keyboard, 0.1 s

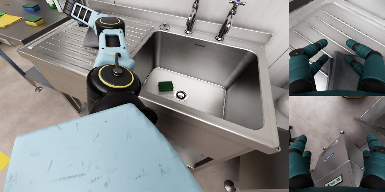R 427 268 -177, 0 100 0, -34 0 94, 112, tips 19 -66 131, 19 66 131, -19 66 131, -19 -66 131. L -333 356 829, -8 57 82, 98 -9 16, 35, tips 19 26 131, 19 -26 131, -19 -26 131, -19 26 131. Camera 1301, 0 80 59, 100 0 0

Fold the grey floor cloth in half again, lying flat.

L> x11
